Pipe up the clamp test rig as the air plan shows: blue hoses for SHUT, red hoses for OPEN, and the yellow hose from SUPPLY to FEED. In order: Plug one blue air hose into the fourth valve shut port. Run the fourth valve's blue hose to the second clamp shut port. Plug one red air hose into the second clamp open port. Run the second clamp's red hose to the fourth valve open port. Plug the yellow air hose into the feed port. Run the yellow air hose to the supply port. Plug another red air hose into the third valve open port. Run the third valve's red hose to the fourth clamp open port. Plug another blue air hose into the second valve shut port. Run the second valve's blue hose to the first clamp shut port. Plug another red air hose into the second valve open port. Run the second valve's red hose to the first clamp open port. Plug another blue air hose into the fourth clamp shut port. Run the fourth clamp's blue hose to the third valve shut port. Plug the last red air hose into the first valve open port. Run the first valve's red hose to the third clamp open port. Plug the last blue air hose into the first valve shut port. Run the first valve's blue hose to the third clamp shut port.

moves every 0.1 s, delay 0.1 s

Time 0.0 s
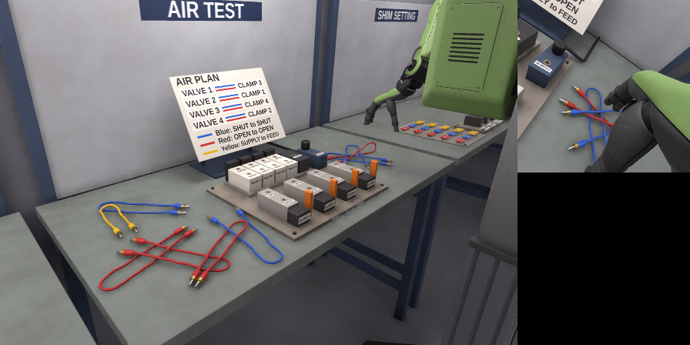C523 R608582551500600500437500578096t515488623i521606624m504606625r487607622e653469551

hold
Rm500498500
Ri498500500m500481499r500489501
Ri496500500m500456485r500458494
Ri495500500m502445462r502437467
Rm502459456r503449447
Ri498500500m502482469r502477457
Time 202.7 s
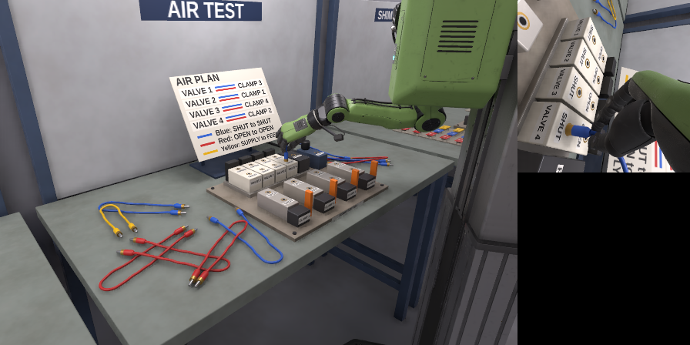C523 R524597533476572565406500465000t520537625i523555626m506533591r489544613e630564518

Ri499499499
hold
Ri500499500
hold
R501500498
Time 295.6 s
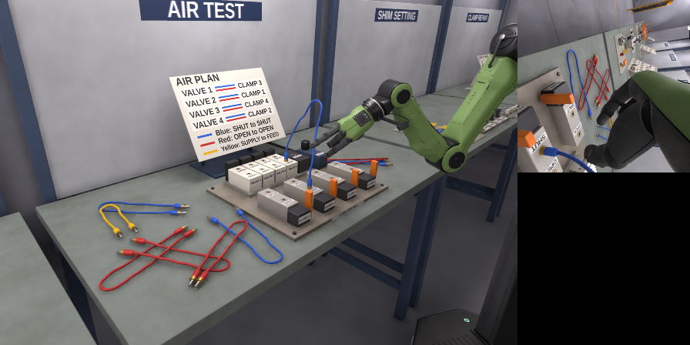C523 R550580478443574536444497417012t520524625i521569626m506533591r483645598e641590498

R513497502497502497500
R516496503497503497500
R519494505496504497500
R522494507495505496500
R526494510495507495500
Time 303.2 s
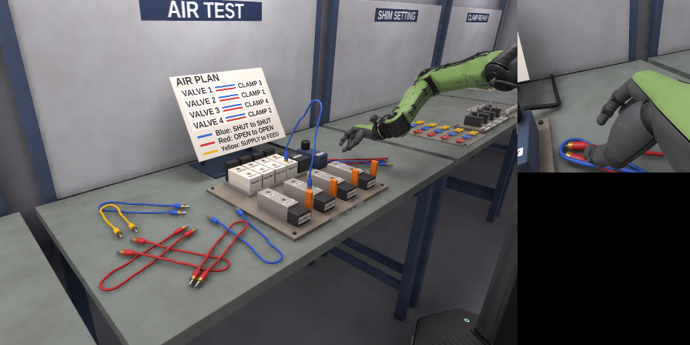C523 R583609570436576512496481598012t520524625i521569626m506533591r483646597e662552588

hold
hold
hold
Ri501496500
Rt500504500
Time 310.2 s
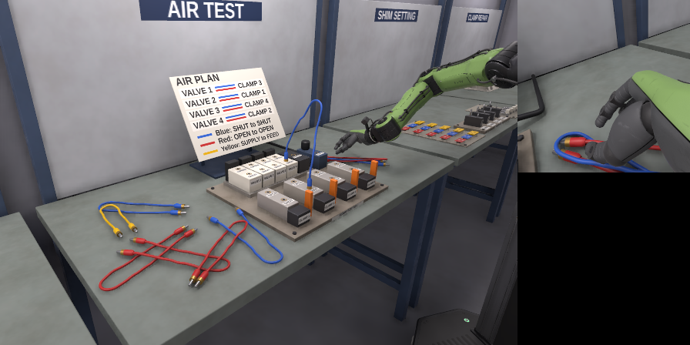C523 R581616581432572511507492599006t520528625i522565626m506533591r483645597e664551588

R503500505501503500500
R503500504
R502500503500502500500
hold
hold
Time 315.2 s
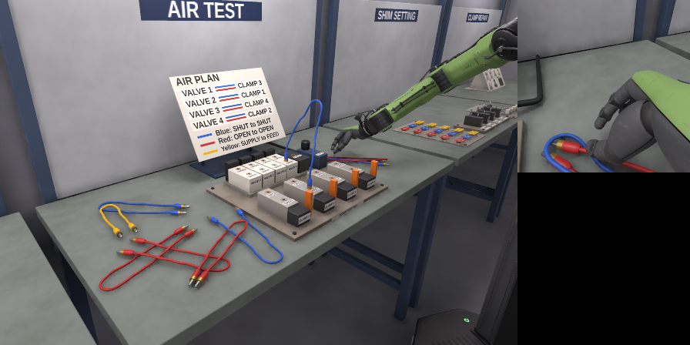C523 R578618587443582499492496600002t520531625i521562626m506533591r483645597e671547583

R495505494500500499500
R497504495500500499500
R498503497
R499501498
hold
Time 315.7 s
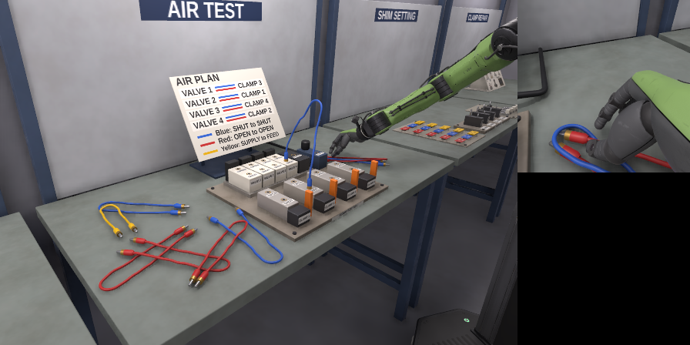C523 R577621585444583498492497600002t520531625i521562626m506533591r483645597e671553579

hold
hold
R500503500500500500500
R500505500500500499500
R500506500
R499506500500500499500
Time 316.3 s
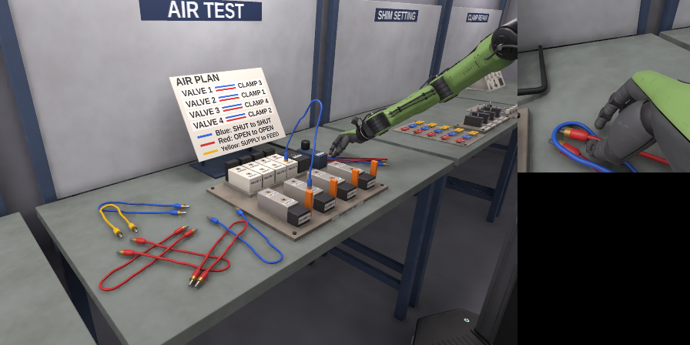C523 R577622584445584497492498600002t520531625i521562626m506533591r483645597e671555579

R499505500500500499500
R500504500500500499500
hold
hold
Ri499494500
Rt500512499i499492499
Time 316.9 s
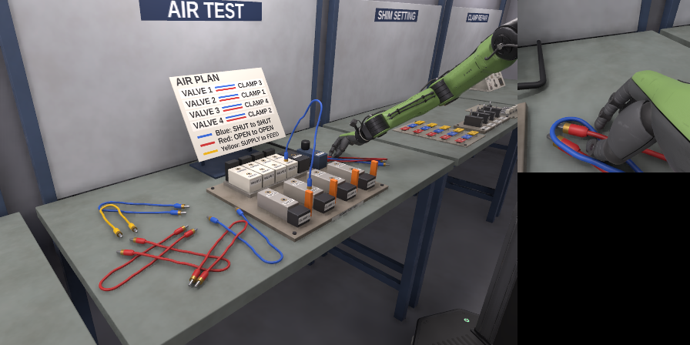C523 R576624585446584497491498600002t520531625i521562626m506533591r483645597e671557577

Rt501517498i500493500
Ri500497500
Rt501511498
Rt502510497
hold
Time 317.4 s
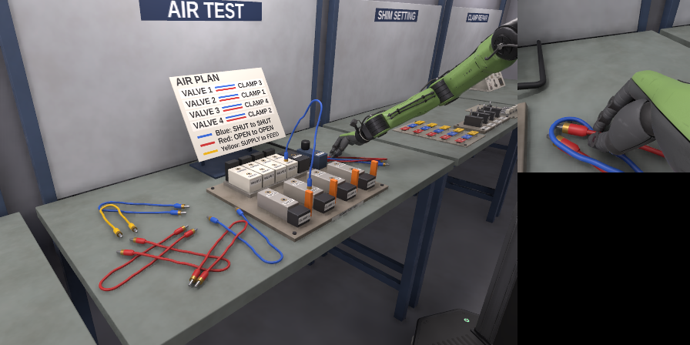C523 R577624584446584497492498600000t521539625i521557626m506533591r483645597e671557577

Rt504509497
Rt502509497
Rt500509497
Rt499509497
hold
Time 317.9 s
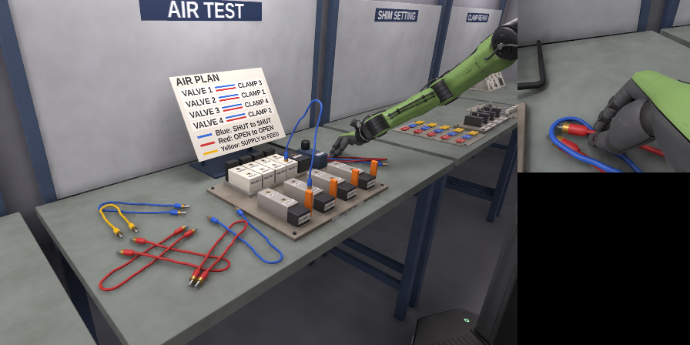C523 R577624584446584497492498600000t521539625i521558626m506533591r483645597e671557577

hold
hold
hold
hold
hold
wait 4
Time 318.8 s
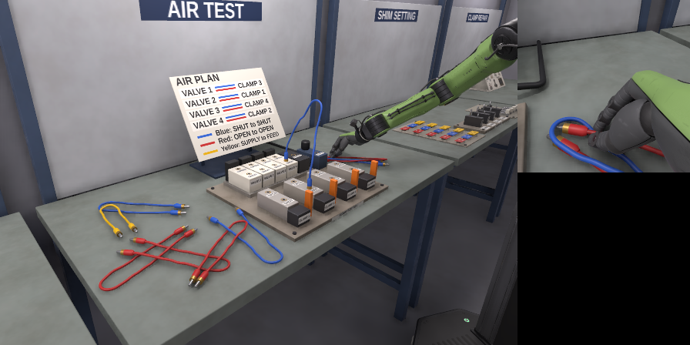C523 R577624585446584497492498600000t520539625i521558626m506533591r483645597e671557577

hold
hold
hold
hold
hold
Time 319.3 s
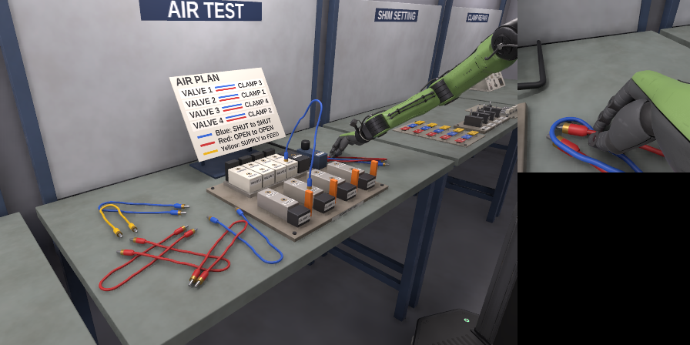C523 R577624585446584497492498600000t520539625i521558626m506533591r483645597e671557577

hold
hold
hold
hold
hold
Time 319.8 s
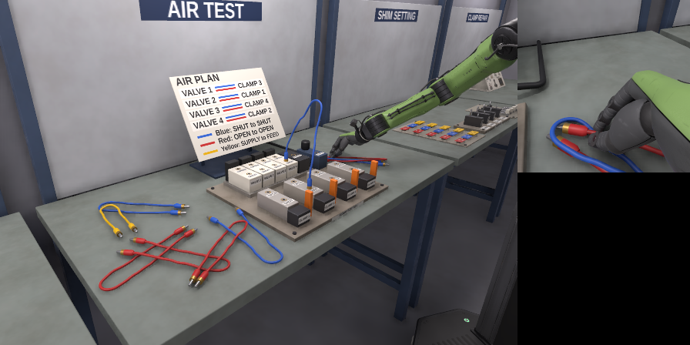C523 R577624584446584497492498600000t521539625i521558626m506533591r483645597e671557577

hold
hold
hold
hold
hold
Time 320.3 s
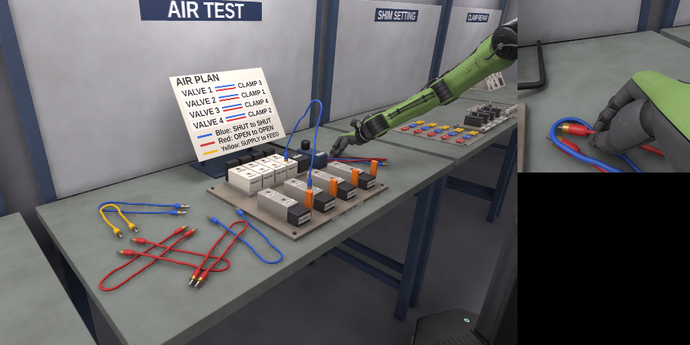C523 R577624585446584497492498600000t521539625i521558626m506533591r483645597e671557577

hold
hold
R502499500
R505498500
R508497500500500501500t499509497
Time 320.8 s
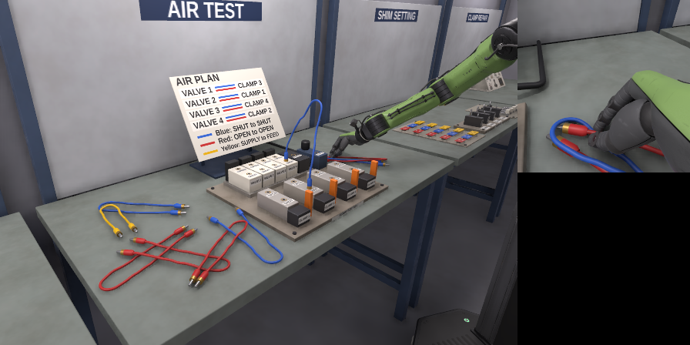C523 R577624585446584497492498600000t520540625i521558627m506533591r483645597e671557577

R509495500
R507492500500500502500
R504489500500500502500
R502490500500500502500
R501491500500499502500
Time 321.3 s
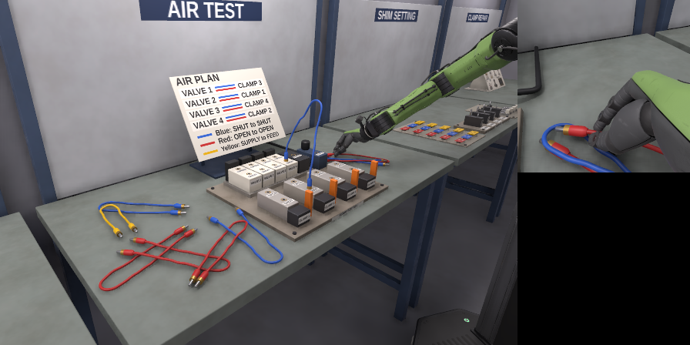C523 R580620585444583497492498600000t520540625i521558627m506533591r483645597e672549582

R500493500500499502500
R499494499
R499495499500500501500
R499496500
R500498500500500501500
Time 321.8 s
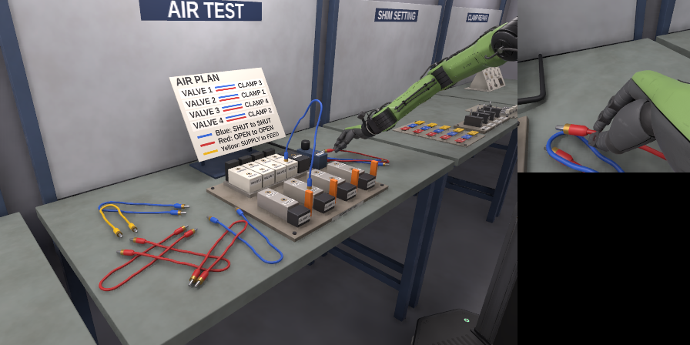C523 R580616585442581497491497600000t520540625i521558627m506533591r483645597e671544584

hold
hold
hold
Rr501494507
Rr502487512
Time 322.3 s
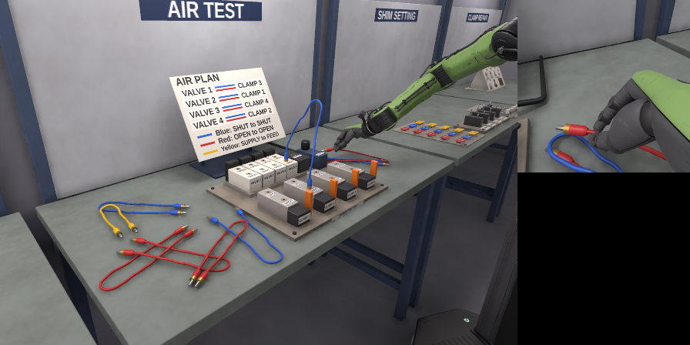C523 R580616585441581497491498600000t520540625i521558627m506533591r483645598e671543585

Rr503487512
Rr502486511
Rr500485510
Rr496484509
Rr495483508
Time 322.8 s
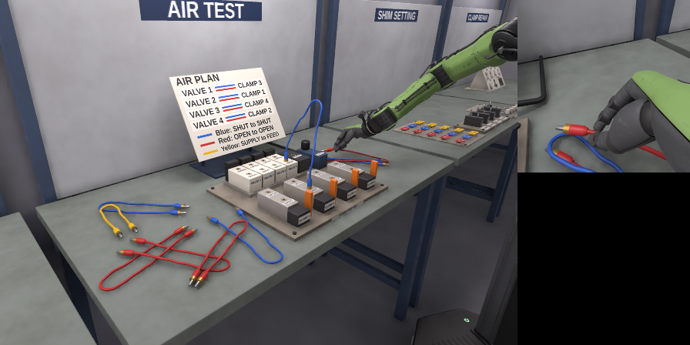C523 R580616585441581497491498600000t520540625i521558627m506533591r485622616e671543585

Rr497483506
Rr500483505
Rr502483504
Rr502483503
Rr502483501
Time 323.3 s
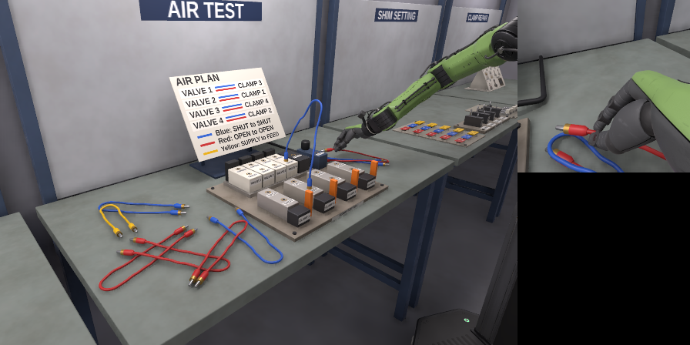C523 R580616585441581497491498600000t520540625i521558627m506534591r482595626e671543585

Rr504503498
Rr504495499
Rr502483498
Rr499483499
Rr500483497
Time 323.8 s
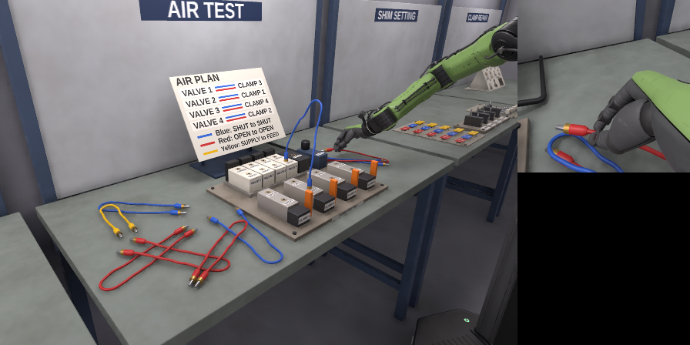C523 R580616585441581497491498600000t520540625i521558627m506534591r486576625e671543585

Rr501484496
Rr502484495
Rr502485494
Rr502486493
Rr502486492
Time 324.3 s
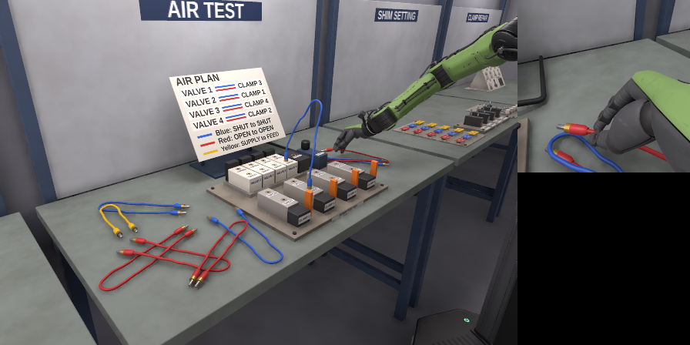C523 R580616585441581497491498600000t520540625i521559627m506534591r488553618e671543585

Rr502489493
Rr501493494
Rr500496495
Rr499497495
hold
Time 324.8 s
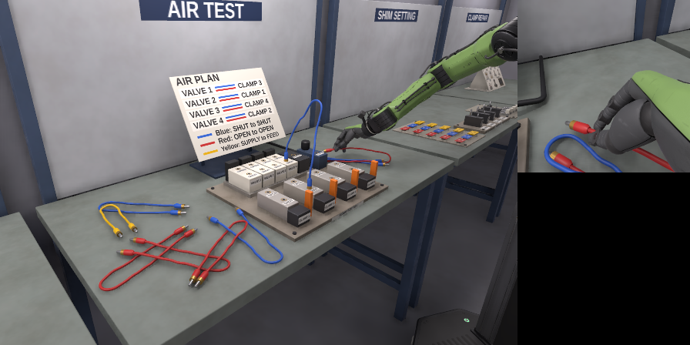C523 R580616585441581497491498600000t521541625i521559627m506533591r490541609e671543585

hold
hold
hold
hold
hold
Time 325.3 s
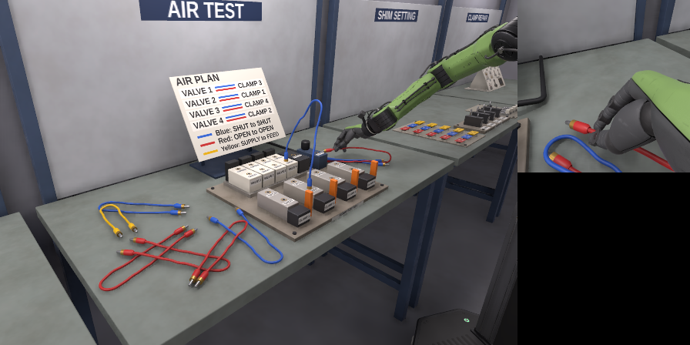C523 R580616585441581497491498600000t521541625i521559627m506533591r490541608e671543585

hold
R500497500
R500491500e499492500
R500484499e500485499
R500477499e499478500
R500473500e498472502
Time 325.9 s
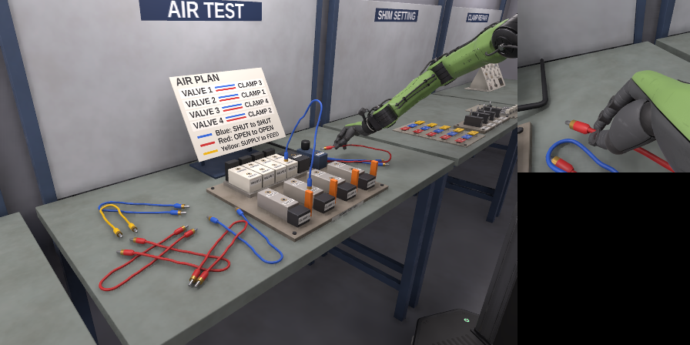C523 R580612585441581497491497600000t521541625i521559627m506533591r490541608e670539585

R500472500e497471503
R500475500e499475501
R500478500e500479500
R500478500e500479500
R500477500e500478500
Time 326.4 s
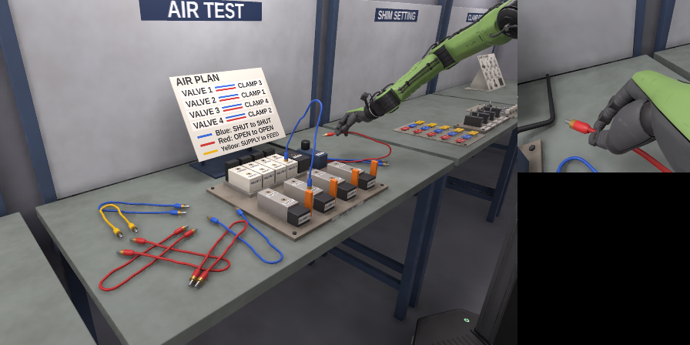C523 R580598585441580497491497600000t521541625i521559627m506533591r490541608e670525586

R500478500e500479500
R500482500e502485497
R500489500
hold
hold
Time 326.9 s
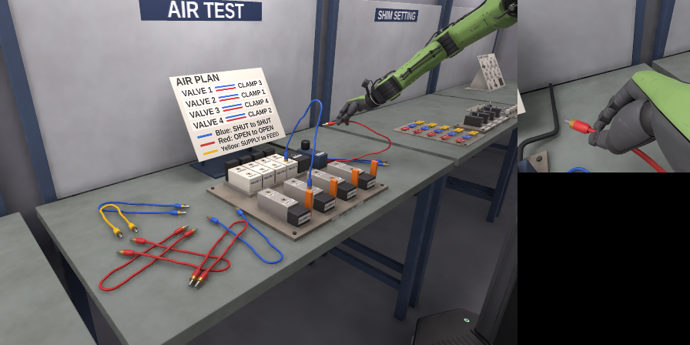C523 R580588585441581497491497600000t521541625i521559627m506533591r490541608e670515585

hold
hold
R499500500501499499500
R498500500501497498500
R498500500501495498500
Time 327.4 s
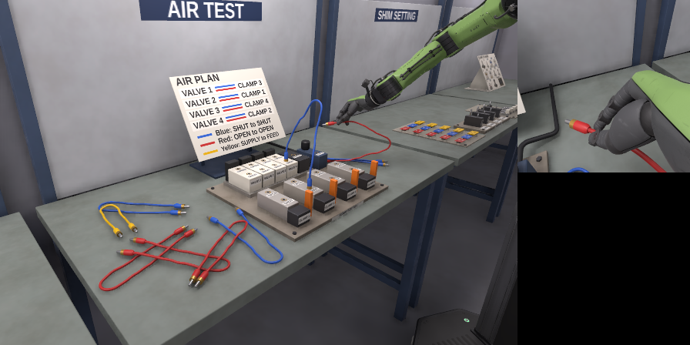C523 R580588585441581497490497599000t521541625i521559627m506533591r490541608e670516585

R497500501502494497500
R496500501503493497500
R496499501503492496500
R495499501504490496500
R494500501505489495500
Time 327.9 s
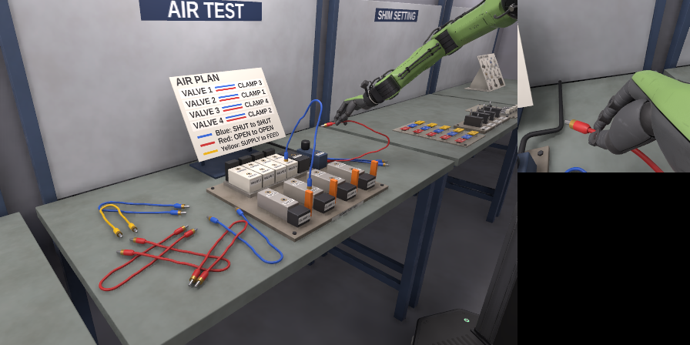C523 R578589585446584494478493597000t521541625i521559627m506533591r490541608e669513586

R494500502505488495500
R494499502505488495500
R495499501505487495500
R495499501505487496500
R495499501505488496500
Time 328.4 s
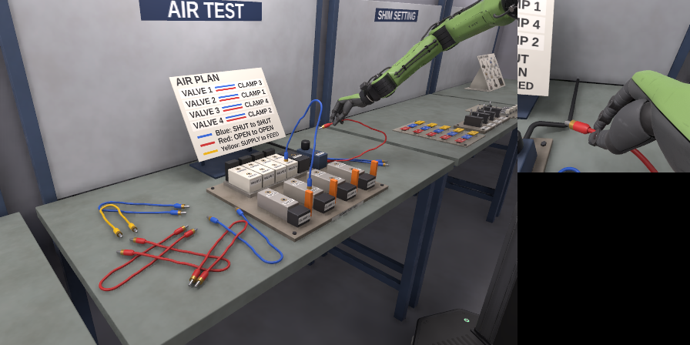C523 R576589586455589491456486589000t521541625i521559627m506533591r490541608e667509587

R495499500506488496500
R495499500506487496500e498496500
R495498500505487496500
R496498500505487497500
R496498500506487497500
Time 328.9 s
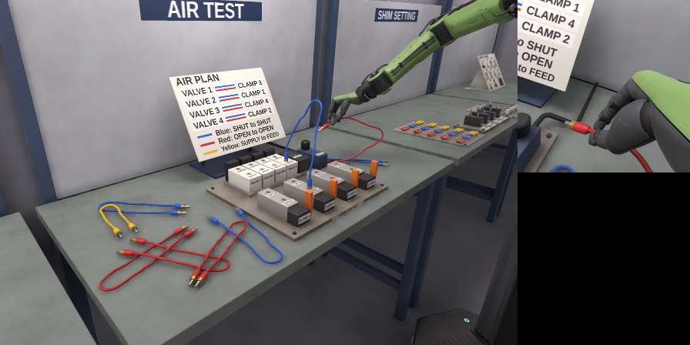C523 R573589586464593491435482574000t521541625i521559627m506534591r490541608e665505588

R496498500506487497500
R496497500506488497500
R496497500506488497500
R496497500505487497500
R496497500505487497500
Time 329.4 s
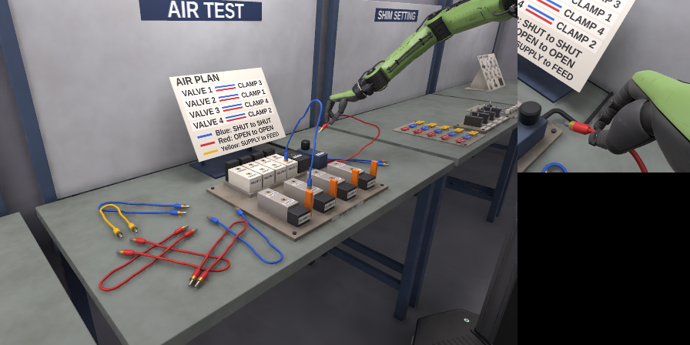C523 R571588587472596494418479554000t521541625i521559627m506534591r490540608e662502589

R497497499506487497500
R497497499506487497500
R496496499505487498500
R497496499505487498500
R497496499506487498500
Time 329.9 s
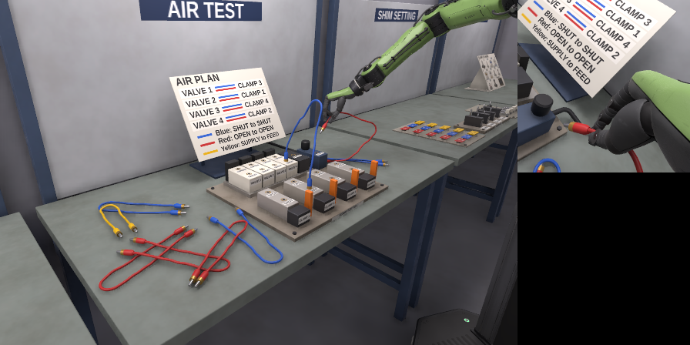C523 R569586587478597497407479529000t521541625i521559627m506534591r490540608e659497589

R497497499506487499500
R498497499505487499500
R498496499505487498500
R498496499505487499500
R498496499505487499500
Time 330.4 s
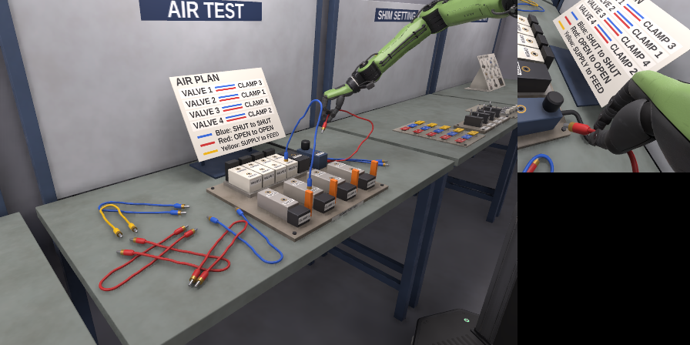C523 R568584587480598502402480503000t521541625i521559627m506534591r490540608e656494589

R499496499505487499500
R499495498505487499500
R498495498505487500500
R499495498505486500500
R499495498505486500500
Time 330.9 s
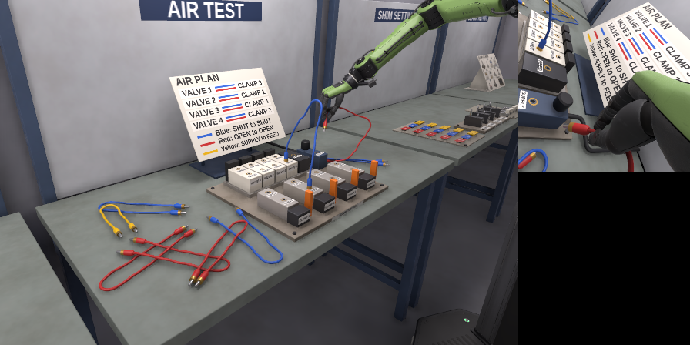C523 R567582586480598507404482477000t521541625i521559627m506534591r490540607e654491588

R499494499505487501500
R499495498505487501500
R500495498505486501500
R500494499505486501500
R500493498504487501500
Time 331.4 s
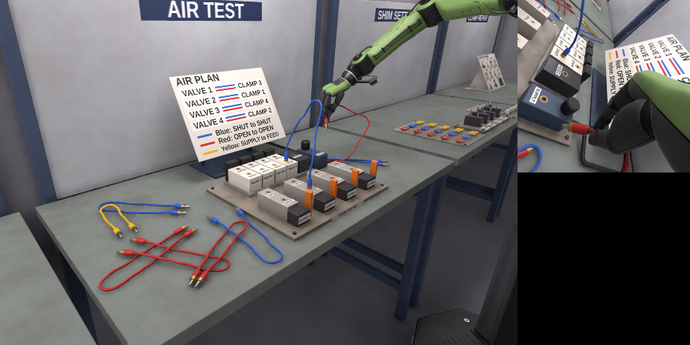C523 R567580585476597511414484451000t521541625i521559627m506533591r489540607e652489588

R500494498504487501500
R501494498504487501500
R500494498504487502500
R500493498504486503500
R501493498504486502500
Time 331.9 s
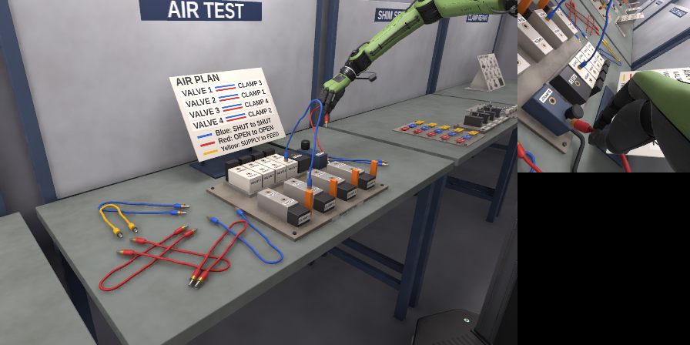C523 R566576585471595512430487430000t521541625i521559627m506533591r489539606e650487588

R501493498504487502500
R501494498504487503500
R501493497504486503500
R501493498504486503500
R502493498503487504500
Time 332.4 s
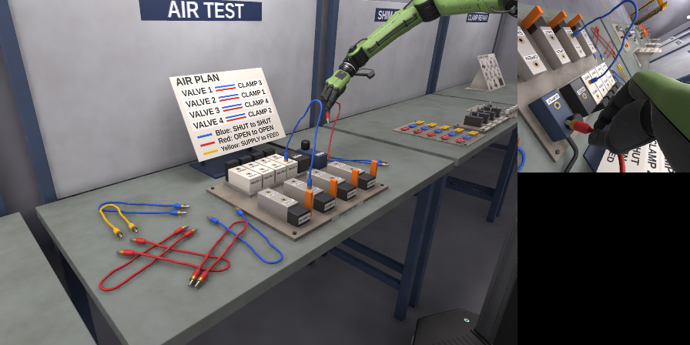C523 R567572584463592510451490413000t521541625i521559627m506533591r489539606e648485587

R502493498503487504500
R502493498503487504500
R502492498503487504500
R502492498503487504500
R502492498503486505500
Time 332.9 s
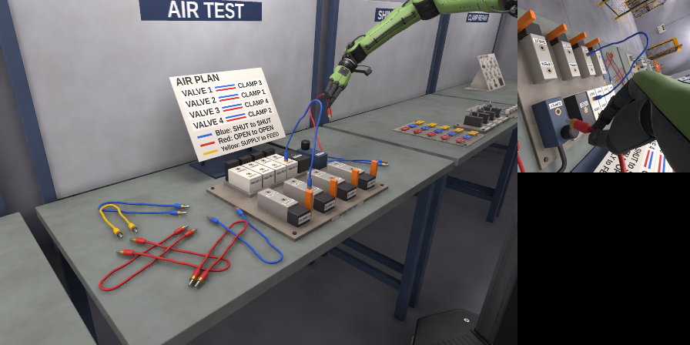C523 R567569583454588505475492404000t521541625i521559627m506533591r489539606e647483587

R502492498503486505500
R503492498502487505500
R503492498502487505500
R502491498502487505500
R502491498503487505500
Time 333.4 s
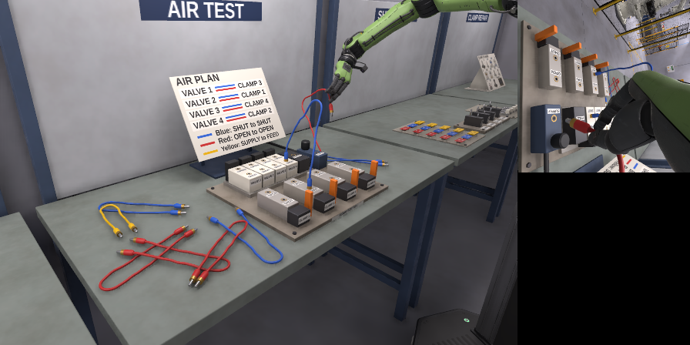C523 R568564581445583496501496400000t521541625i521559627m506533591r489539606e645482586

R502491498502487505500
R502491497502487506500
R502491498502487506500
R502490498502487506500
R502490497502487506500
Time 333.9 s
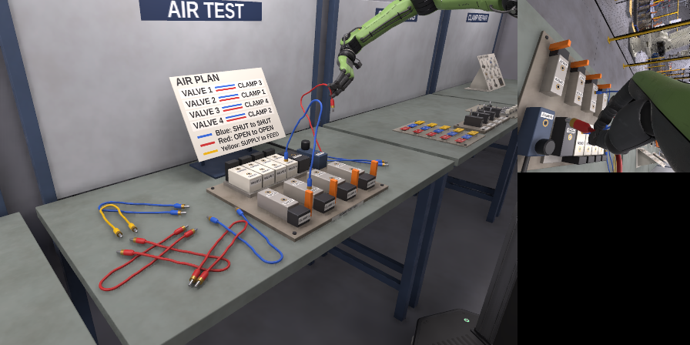C523 R569559580438577485525502403000t521541625i521559627m506533591r489539606e643480585

R502490497502487506500
R502489497501487506500
R501489497501488506500
R501489497502488506500
R501488496502487506500
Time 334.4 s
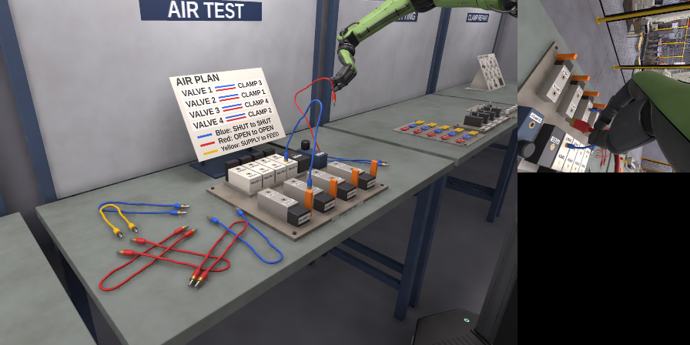C523 R570553578435570472547509412000t521541625i521559627m506533591r489539606e641477584

R500487495502487505500
R499486495502487505500
R498485494502487505500
R496484493502486505500
R494482491503486504500
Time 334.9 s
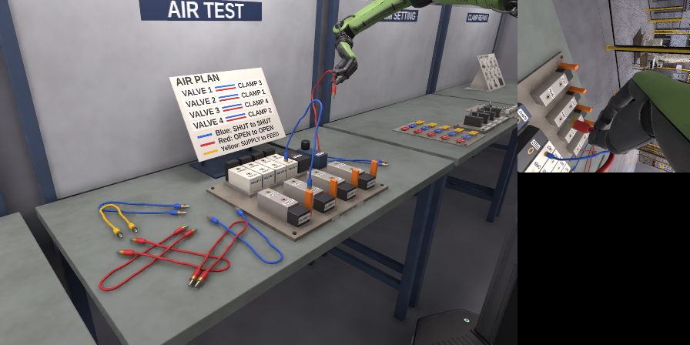C523 R569546575437565458566517427000t521541625i521559627m506533591r489539606e636473581

R491478487503487502500
R489477484504489500500
R492485489503493499500
hold
hold
